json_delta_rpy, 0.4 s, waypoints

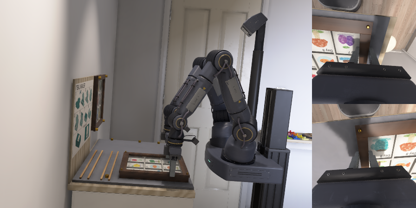R 389 32 890, 2 -1 -100, -1 100 -1, 27. L 386 306 889, 2 0 -100, -1 100 0, 27. Base. Camera 521 1636 1332, -3 -99 -11, -100 2 8

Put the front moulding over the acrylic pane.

{"right": {"position": {"x": 0.9, "y": -0.7, "z": -0.6}, "rotation": {"roll": 0.1, "pitch": -0.5, "yaw": 0.4}, "grip": 0.38}, "left": {"position": {"x": 0.6, "y": -1.5, "z": -1.8}, "rotation": {"roll": -0.3, "pitch": -0.3, "yaw": 0.4}, "grip": 0.38}, "base": {"forward": -0.1, "left": 0.0, "turn_left": 0.0}}
